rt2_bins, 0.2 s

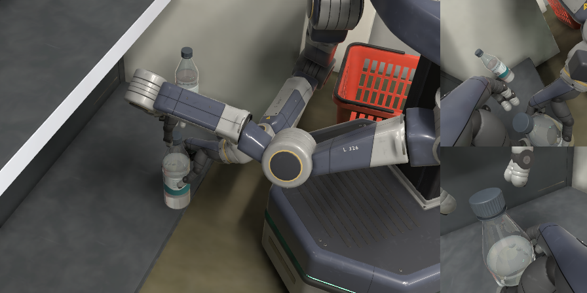R 438 -230 121, 76 11 -64, 15 -99 0, 54, tips 15 13 124, 21 81 125, 3 84 125, -13 82 121, -28 79 109. L 435 -236 255, 0 0 -100, 63 78 0, 51, tips 15 -14 124, 24 -80 125, 6 -80 125, -10 -40 66, -22 -40 60. Camera 776 730 1224, -30 -64 -70, -92 39 4

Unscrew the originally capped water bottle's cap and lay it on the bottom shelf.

0 128 127 128 125 128 127 152 128 128 128 128 128 128 128 128 128 128 128 128 128 128 128 128 127 121 128 128 128 121 128 128 128 128 128 128 128 128 128 128 128 128 128 128 128
